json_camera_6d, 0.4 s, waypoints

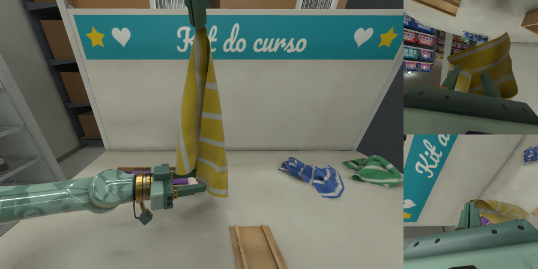R -7 -196 228, 8 14 99, 73 66 -15, 2. L -11 125 374, 94 0 34, -31 -38 87, 48. Base. Head 0 24. Camera 1221, 0 -91 -41
{"right": {"position": [-0.007, -0.196, 0.228], "rotation": [0.674, -0.737, 0.050, 0.734, 0.661, -0.154], "gripper": 0.002}, "left": {"position": [-0.011, 0.125, 0.374], "rotation": [-0.133, 0.923, 0.361, -0.312, -0.385, 0.869], "gripper": 0.048}, "base": [0.000, 0.000, 0.000], "head": [-0.001, 0.419]}

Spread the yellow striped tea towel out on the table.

{"right": {"position": [-0.007, -0.196, 0.228], "rotation": [0.674, -0.737, 0.050, 0.734, 0.661, -0.154], "gripper": 0.000}, "left": {"position": [-0.009, 0.124, 0.374], "rotation": [-0.133, 0.923, 0.362, -0.313, -0.385, 0.868], "gripper": 0.048}, "base": [0.000, 0.000, 0.000], "head": [-0.001, 0.421]}
